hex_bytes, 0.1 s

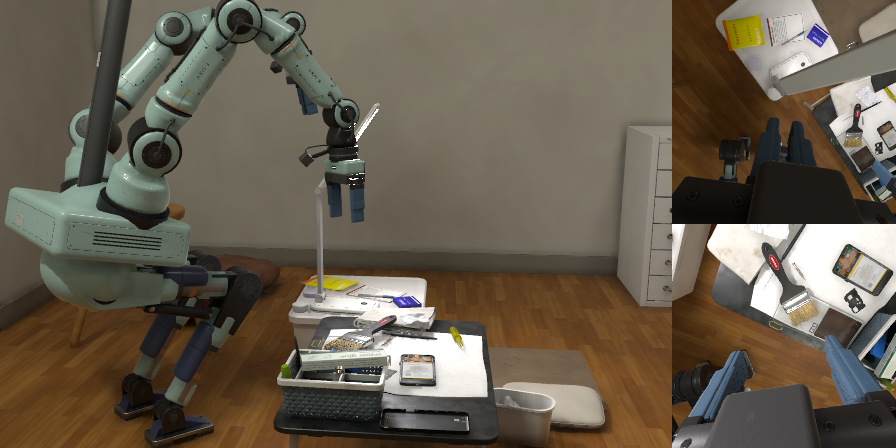R 20 352 1714, 5 100 -3, 50 -5 -86, 84. L -71 145 2089, 18 98 7, 60 -5 -80, 12. Camera 914, 0 21 98, 100 1 0

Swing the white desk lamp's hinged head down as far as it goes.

8D98598B57B18358A41B48328608BC7C287D7F8FFF
